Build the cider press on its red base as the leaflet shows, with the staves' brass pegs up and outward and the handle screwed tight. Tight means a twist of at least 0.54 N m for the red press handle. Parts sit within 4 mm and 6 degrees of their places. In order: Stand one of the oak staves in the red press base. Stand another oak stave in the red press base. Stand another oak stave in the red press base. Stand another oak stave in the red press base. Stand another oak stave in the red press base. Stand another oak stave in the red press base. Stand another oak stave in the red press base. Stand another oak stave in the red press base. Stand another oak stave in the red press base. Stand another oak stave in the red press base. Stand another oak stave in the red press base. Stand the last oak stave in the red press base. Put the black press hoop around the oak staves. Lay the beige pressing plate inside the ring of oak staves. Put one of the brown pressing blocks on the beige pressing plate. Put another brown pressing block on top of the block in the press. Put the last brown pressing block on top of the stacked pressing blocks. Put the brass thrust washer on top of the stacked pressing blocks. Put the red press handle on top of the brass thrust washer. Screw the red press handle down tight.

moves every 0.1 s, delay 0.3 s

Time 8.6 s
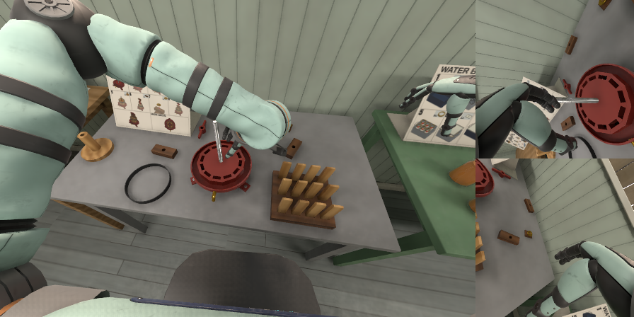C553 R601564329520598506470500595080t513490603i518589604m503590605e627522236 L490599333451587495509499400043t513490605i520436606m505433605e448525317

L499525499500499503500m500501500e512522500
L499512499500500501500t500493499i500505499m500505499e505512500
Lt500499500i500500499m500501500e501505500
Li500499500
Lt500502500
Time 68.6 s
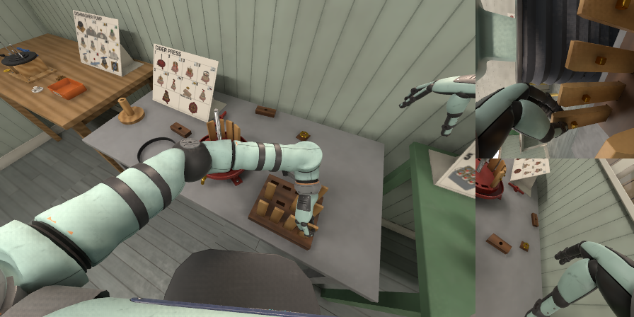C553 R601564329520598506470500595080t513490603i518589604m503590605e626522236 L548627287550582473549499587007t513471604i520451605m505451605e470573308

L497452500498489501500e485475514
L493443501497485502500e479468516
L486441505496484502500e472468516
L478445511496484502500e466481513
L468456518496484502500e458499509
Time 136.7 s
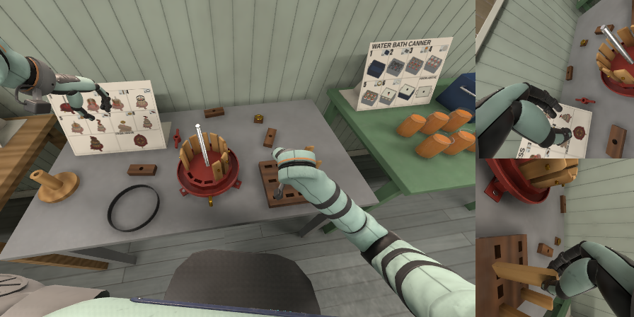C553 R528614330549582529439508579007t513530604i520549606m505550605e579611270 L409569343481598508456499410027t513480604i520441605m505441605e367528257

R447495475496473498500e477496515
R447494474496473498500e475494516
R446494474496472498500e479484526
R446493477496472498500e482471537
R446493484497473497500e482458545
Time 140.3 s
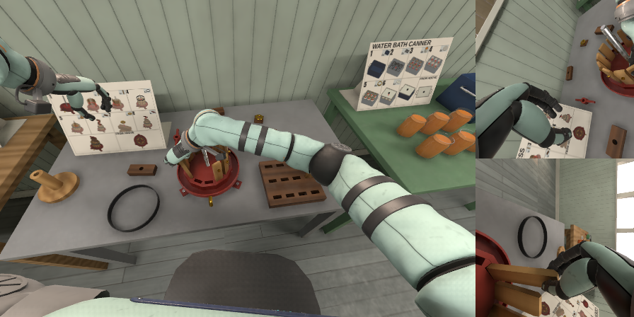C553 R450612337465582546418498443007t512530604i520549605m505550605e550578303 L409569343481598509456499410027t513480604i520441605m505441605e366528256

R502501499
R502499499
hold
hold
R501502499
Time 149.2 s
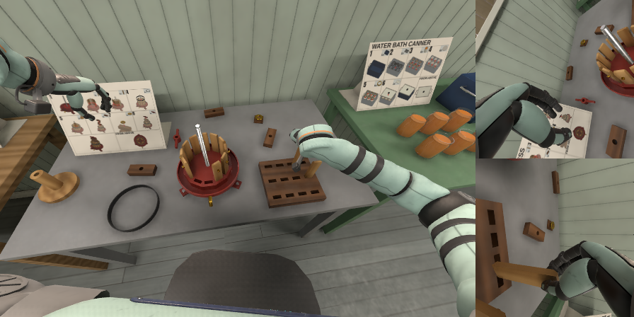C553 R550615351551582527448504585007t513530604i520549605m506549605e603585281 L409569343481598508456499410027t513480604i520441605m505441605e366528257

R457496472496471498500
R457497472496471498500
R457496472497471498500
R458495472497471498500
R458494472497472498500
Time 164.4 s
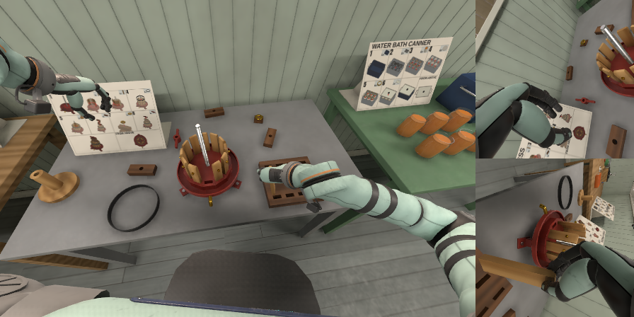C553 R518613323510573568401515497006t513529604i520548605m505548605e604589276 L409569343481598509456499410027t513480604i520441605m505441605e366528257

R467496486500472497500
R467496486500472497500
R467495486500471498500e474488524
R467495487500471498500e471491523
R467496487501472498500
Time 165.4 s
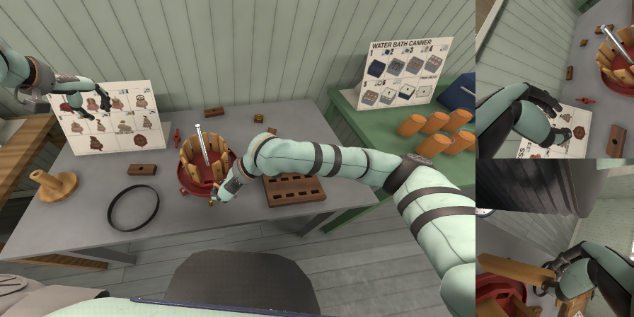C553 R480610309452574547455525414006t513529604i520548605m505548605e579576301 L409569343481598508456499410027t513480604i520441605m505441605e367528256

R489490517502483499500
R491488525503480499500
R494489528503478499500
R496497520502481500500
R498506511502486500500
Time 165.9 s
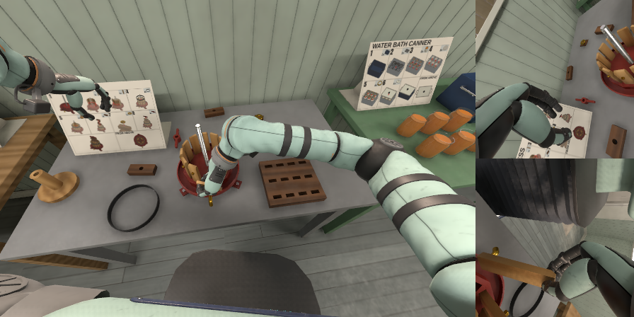C553 R471606314440575530487528405006t513529604i520548605m505547605e566570306 L409569343481598509456499410027t513480604i520441605m505441605e367528256

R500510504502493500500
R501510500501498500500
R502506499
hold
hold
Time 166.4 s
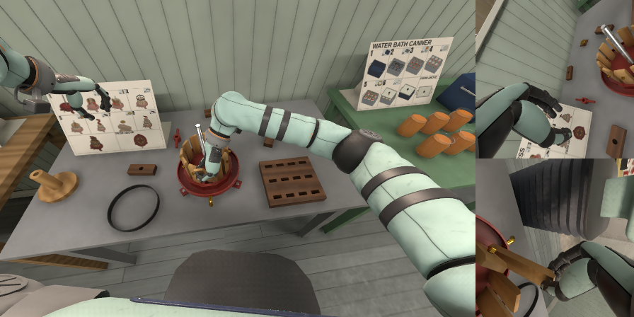C553 R469608321435574515513530406006t514529604i520549605m505546604e558570307 L409569343481598508456499410027t513480604i520441605m505441605e367528256

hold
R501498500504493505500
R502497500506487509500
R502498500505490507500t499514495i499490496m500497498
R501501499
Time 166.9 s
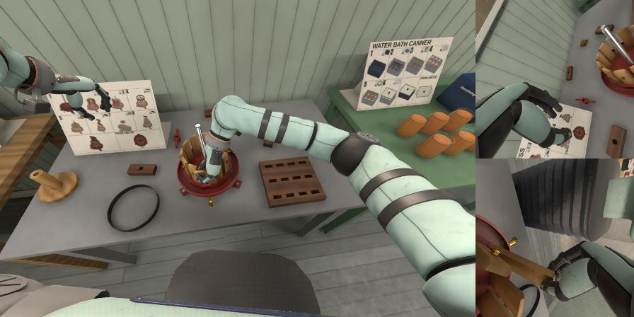C553 R469610322432572514516533407006t515529604i520549605m505546604e558571307 L409569343481598509456499410027t513480604i520441605m505441605e367528256

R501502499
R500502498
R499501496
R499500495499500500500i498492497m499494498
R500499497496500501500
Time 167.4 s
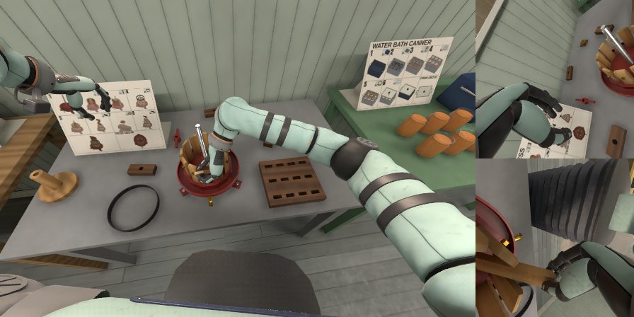C553 R469610322427567511522538410006t512529604i521548605m505548604e559573306 L409569343481598508456499410027t513480604i520441605m505441605e367528256

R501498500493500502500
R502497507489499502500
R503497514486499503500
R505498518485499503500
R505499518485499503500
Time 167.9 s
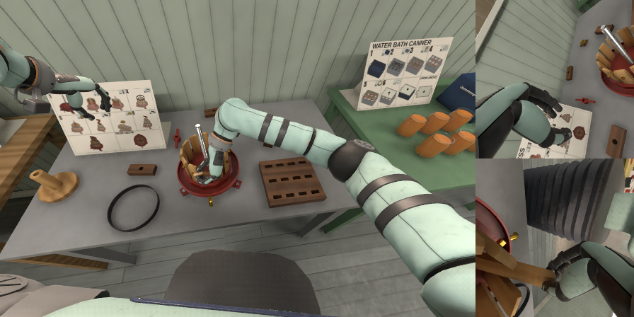C553 R469611322425567503522528407006t512529604i521548605m505547605e556574306 L409569343481598509456499410027t513480604i520441605m505441605e367528256

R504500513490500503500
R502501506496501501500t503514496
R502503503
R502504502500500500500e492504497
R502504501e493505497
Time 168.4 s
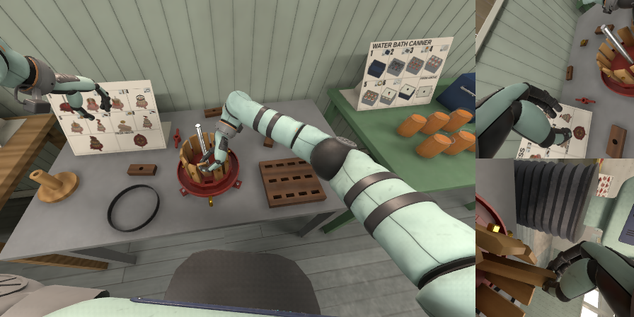C553 R470610330422561488522509403006t511529604i521548605m505548605e547572306 L409569343481598509456499410027t513480604i520441605m505441605e367528256

hold
Rt506514495i498491497m500494497
hold
R501502500
R500495498
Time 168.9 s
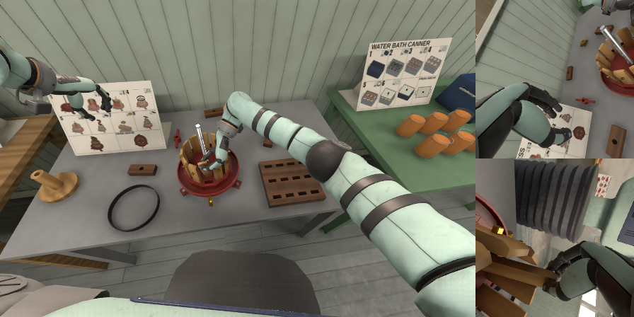C553 R470611331422561487522508403006t510530604i521548605m504548605e545573305 L409569343481598509456499410027t513480604i520441605m505441605e366528257

R499489496502500498500
R498490491508501497500
R499496485514501497500
R499500482517501497500i497490496
R499501482518501497500
R499501486514500497500
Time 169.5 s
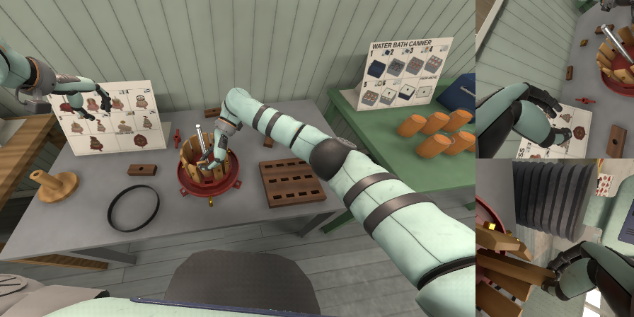C553 R470608328424564493521515404006t513529604i521548606m505547605e552574305 L409569343481598508456499410027t513480604i520441605m505441605e367528256

R499500491509500498500
R500499495504500499500
R501499498
hold
hold
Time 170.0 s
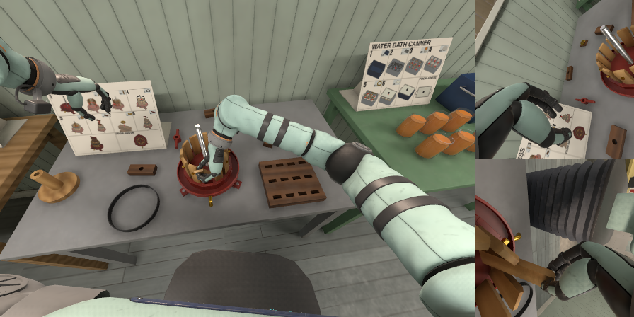C553 R469610322427568511522538410006t514529604i520548606m505547604e557576305 L409569343481598509456499410027t513480604i520441605m505441605e367528257

Rt502514495m500496499
hold
R501498498496501501500
R503497498489503504500
R503498498488503504500
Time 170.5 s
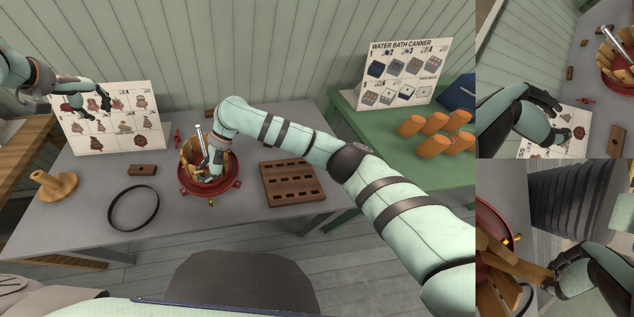C553 R469610322427568511522538410006t514529604i520548606m505547605e557576305 L409569343481598509456499410027t513480604i520441605m505441605e367528256

R503501498494501502500
R502502498
R501502498
R500502497
R499501496
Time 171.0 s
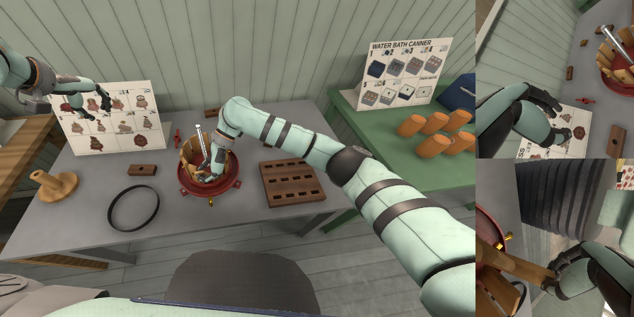C553 R469610321425566504518526405006t514529604i520548606m505547605e558578304 L409569343481598508456499410027t513480604i520441605m505441605e367528256

R499499496498500501500
R499498498495500501500
R501498503491499502500
R503498511487499503500
R504498517485499503500
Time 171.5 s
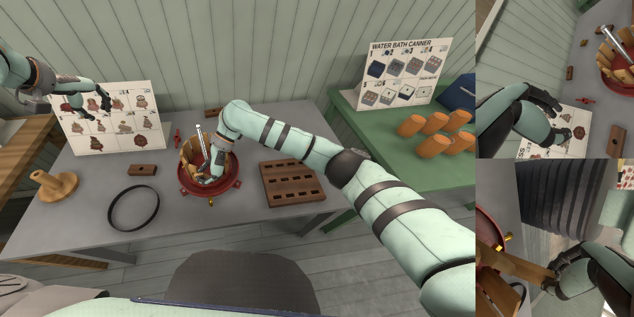C553 R469611320424565503517524405006t514529604i520548606m505547605e557579303 L409569343481598509456499410027t513480604i520441605m505441605e367528256

R505498519485499503500
R505500516488500503500
R503502510493501501500
R503504505497500500500e485500498
R503505502e490503497
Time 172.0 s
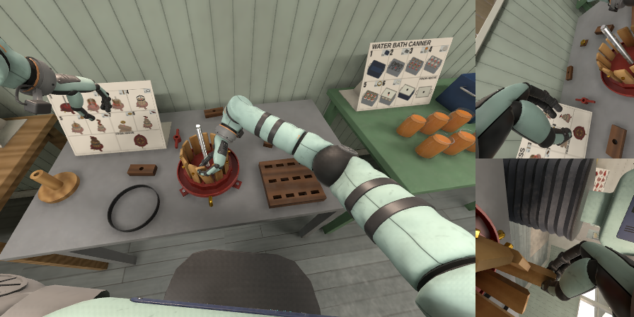C553 R470610328421559485519500402006t513529604i520548606m505547605e546575304 L409569343481598509456499410027t513480604i520441605m505441605e367528256

R503505501e494502498
R502503500e496500498
hold
Rt502514496i498491497m500493497
hold
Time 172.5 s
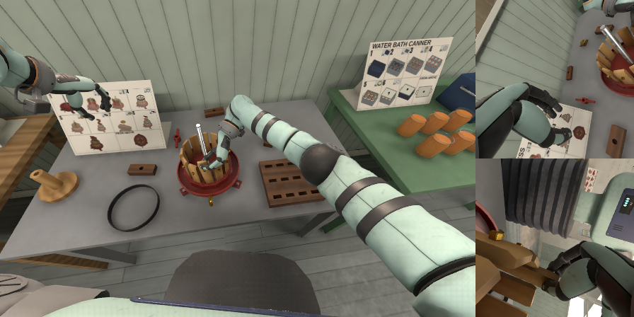C553 R471611331420557482519495402004t512530604i519546605m505547605e542575304 L409569343481598509456499410027t513480604i520441605m505441605e367528257

hold
R499499497500501500500
R498500497500501501500
R499500497e497506497
R501500498500500502500t503514494e497506496
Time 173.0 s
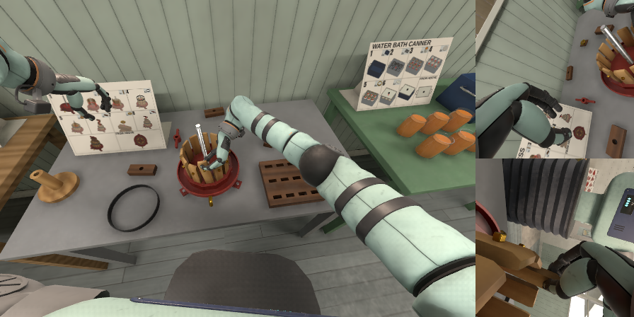C553 R470612330420558483518495402001t512531604i518545605m505546605e542576303 L409569343481598509456499410027t513480604i520441605m505441605e367528256

R503501498500500503500
R505502499500500503500
R505503499500500502500
R501498499500500500500
R500498499
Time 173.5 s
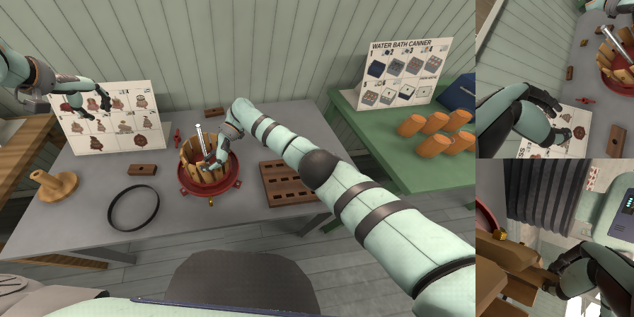C553 R471612330417554483518496402005t511529604i518545605m505546605e542578303 L409569343481598509456499410027t513480604i520441605m505441605e367528257

hold
hold
hold
hold
R502497496503501501500
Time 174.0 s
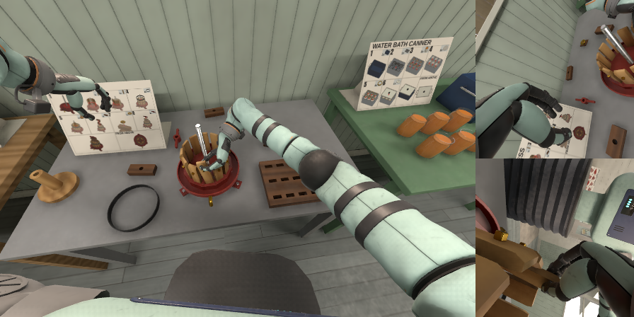C553 R470612330418554483518496402007t511527604i519546605m505547606e542578302 L409569343481598508456499410027t513480604i520441605m505441605e367528256

R501494493505501501500t505518494i499491496
R501495491507501501500
R501497491508501501500
R500498494505501501500
R500498497
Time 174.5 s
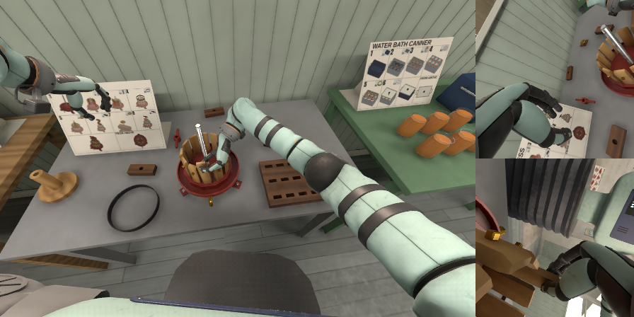C553 R470611328417554487517502401007t513528605i519547605m505547606e548582301 L409569343481598508456499410027t513480604i520441605m505441605e367528256

hold
hold
R501498493507499499500t502517494
R501499488515499498500
R502499487517499498500
R502498487515498499500
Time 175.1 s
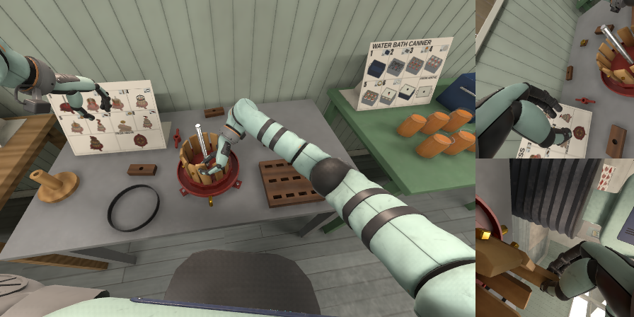C553 R470611326417555492516511402007t514528605i519547606m505547606e552584300 L409569343481598508456499410027t513480604i520441605m505441605e367528256

R501500492509499499500
R500502497
R501502499
R501502498
R500501496
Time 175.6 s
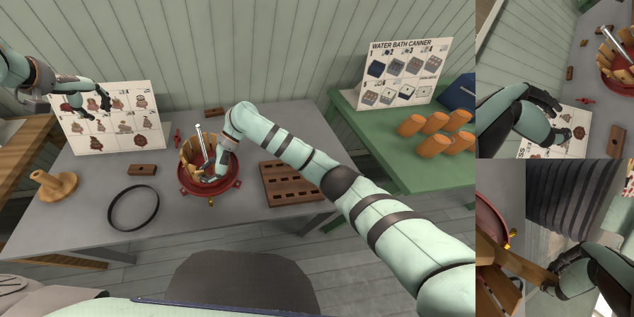C553 R470611322419558504518531407007t513528605i519547606m505547606e556588299 L409569343481598509456499410027t513480604i520441605m505441605e367528257

R499500494
R499498496497499501500t501517494
R500497500494499502500
R502498507489499502500
R504499514485499502500
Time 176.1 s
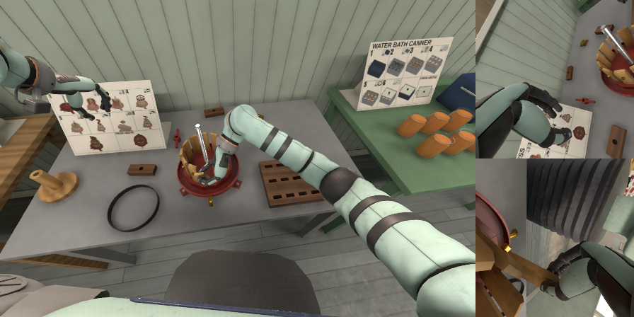C553 R470613321419558503518530406007t513528605i519547605m505547606e556589298 L409569343481598509456499410027t513480604i520441605m505441605e367528256

R504499517484499503500
R504500517485500504500
R504500512491500503500
R503500506496500501500
R502501503
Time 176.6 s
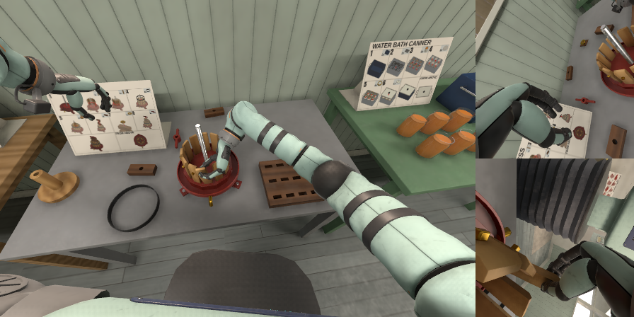C553 R471612327416552487519507402007t512528604i519547605m505548606e548583301 L409569343481598508456499410027t513480604i520441605m505441605e367528256

R503502502
hold
hold
hold
hold
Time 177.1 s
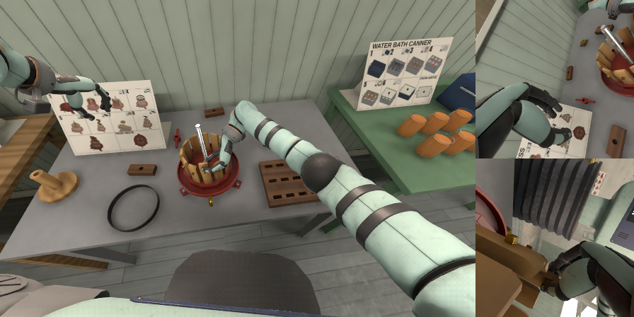C553 R472614330415550484519501402007t513528604i519547605m505547606e544580302 L409569343481598509456499410027t513480604i520441605m505441605e367528256

hold
hold
R502498498
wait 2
R501502498 L502509498499498498500t500503500i500497500m500497500
R501506498 L504522499499495496500t500509500i500492500m500491500
R501508499 L505535501498492495500t500514500i500487500m500486500
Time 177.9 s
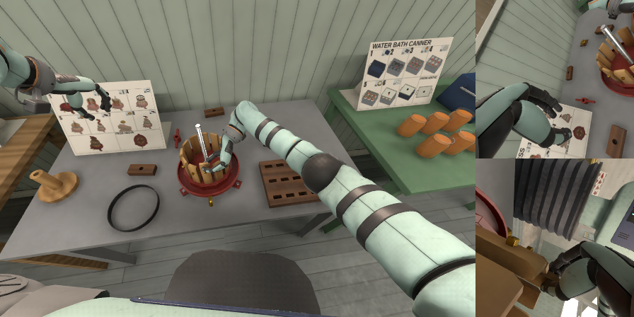C553 R472614330415550484519501402007t513528605i519547605m505547606e545580302 L409569343481598508456499410027t513480604i520441605m505441605e367528256

R501507499 L507546502497490493500t500513500i500488500m500487500
R501505499 L508554502497488491500
R501504499t501513496i499493498m500494497 L509557501498487491500
R501501498t500504499i500498499m500498499 L510559500499487491500
R501497498t500499500i500501500m500501500 L509559500499487490500e504553502
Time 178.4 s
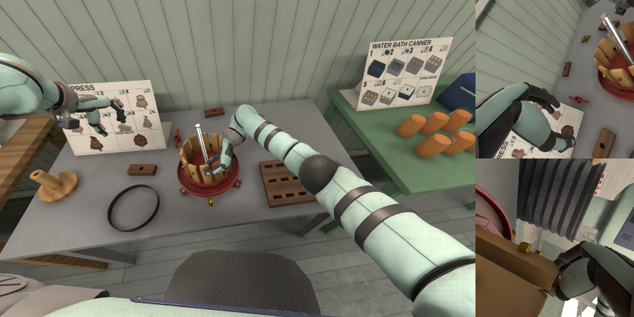C553 R472618330415550484519501402007t513528605i519547605m505547606e543581301 L412588343491600502468499405053t513493604i520428606m505427605e365543261

R501487498t500499500m500502500 L508559500499487490500e508556499
R501478498500501500500t500499500i500502500m500502500 L508559501500487491500
R501479497500505499500t500498500i500502500m500502500 L508554501501488491500
R501483497500510497500t500495500i500507500m500507500 L508547500501489492500
R502484496500520492500t500492500i500509500m500510500e535512497 L506535499501492495500
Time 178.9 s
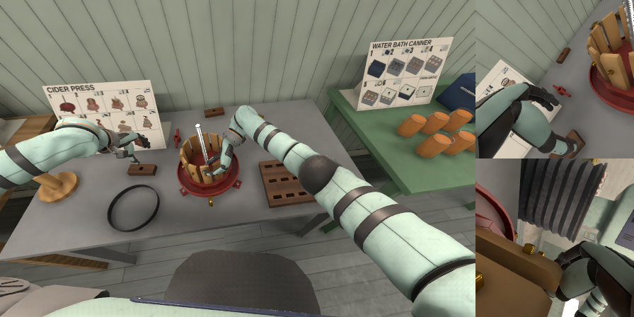C553 R472614330415550485519501402011t513526605i519549606m505549606e545581301 L417624345511599499495499400058t513496604i520426605m505425605e368571261

R501484495500530489500t500495500e541514494 L504522500501495497500
R501485495499532490500m500504500 L502510499
R500485496498529491500 L501501499500499500500
R499487497496527492500
R498487498495527492500
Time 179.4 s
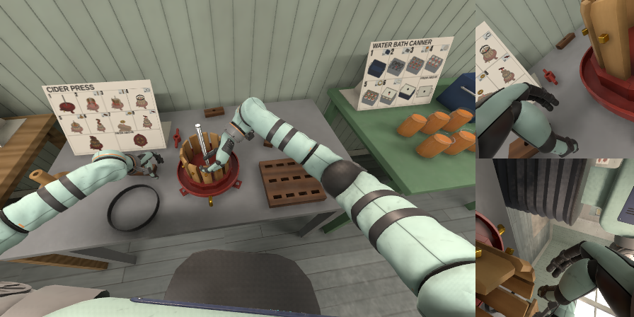C553 R472606330425563519477502403027t513519605i519558606m505559606e563587299 L420641345521598501507500400058t513496604i520426605m505425605e373585259

R499487498495527492500
R499487497494527493500
R499486497493527494500
R498486498492528494500
R498487498491528494500
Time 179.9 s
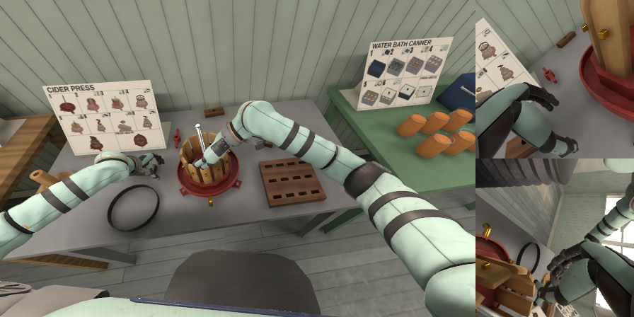C553 R471601330453576545432501427027t513519605i519559606m505559606e570583300 L420641345521598501508500400058t513496604i520426605m505425605e373586259

R498487499491527495500e492485508 L500499499
R499487499491527497500
R499487499491527498500
R499487500490527498500
R500487501490527499500
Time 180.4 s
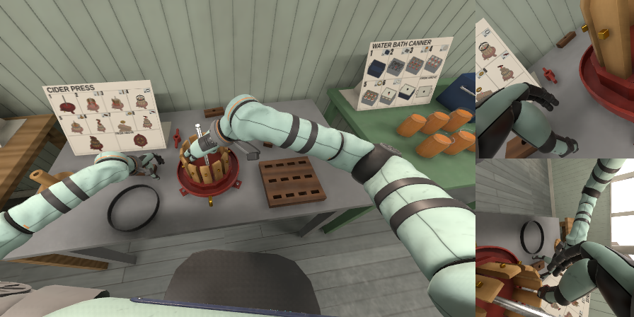C553 R471594330486587547404501471027t513519605i519559606m505559606e568573305 L420642345521598501508500400058t513496604i520426605m505425605e373586259

R500488502491525501500
R500489502492524502500t500499500i501501500m500501500
R500490502492523502500t500494500i501507500m500507500
R500490503492522502500t500488500i500512500m500512500
R501490503493521503500t500486500i500514500m500514500
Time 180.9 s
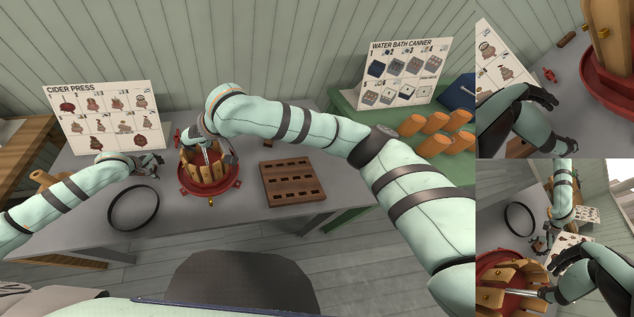C553 R471589331507594532402501519027t513519605i520559606m505559606e562564308 L420642345521598501508500400058t513496604i520426605m505425605e373586259

R501491504493521503500e492493501
R501492504494521504500m500505499
R501492504495520504500
R502492505495520505500
R502492506495520505500
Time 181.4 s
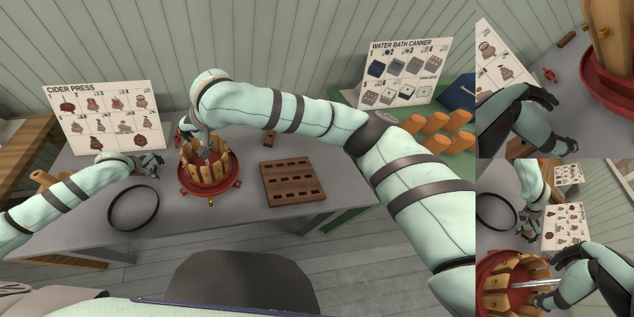C553 R471585333512598516415501553056t513505605i520574606m505574606e558558310 L420642345521598501508500400058t513496604i520426605m505425605e373586259

R502493506495520506500
R502494506496520506500
R502494507496521506500
R502494507497522507500
R502495507497523508500
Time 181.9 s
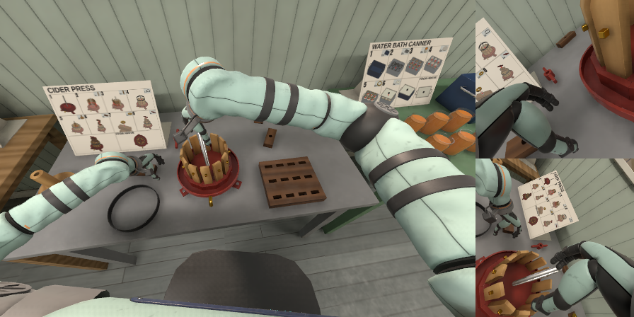C553 R471582336505600503442501581058t513504605i520574606m505575605e556554310 L420642345521598501508500400058t513496604i520426605m505425605e373586259

R502495507498524508500
R502495507499525509500
R503496507499525509500
R503497507500522508500
R502497505501518507500
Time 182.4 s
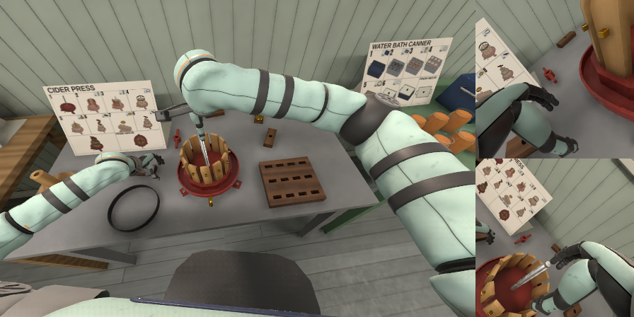C553 R472580341489599498487500599058t513504605i520574606m505575605e553549311 L420642345521598501508500400058t513496604i520426605m505425605e373586259

R501498502501510504500
R501498500500503501500
hold
hold
hold
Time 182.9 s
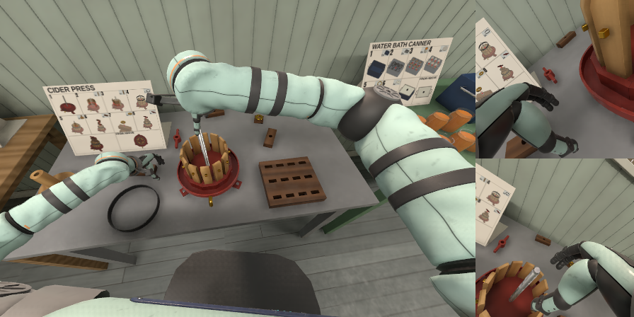C553 R472579344479598502513500599058t513504605i520574606m505575605e552547311 L420642345521598501508500400058t513496604i520426605m505425605e373586259

hold
L501498499
L501498500
hold
L501498499
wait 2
L501498499 B500500504
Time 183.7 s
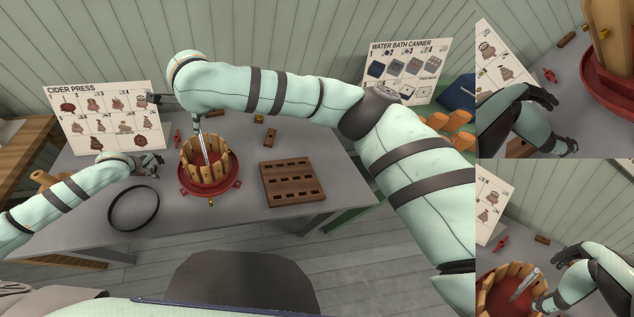C553 R472579344479598502513501599058t513504605i520574606m505575605e552547311 L420642345521598501508500400058t513496604i520426605m505425605e374586259

B500501515
B501502530
B501502544
B501503556
B501504564
B501504568
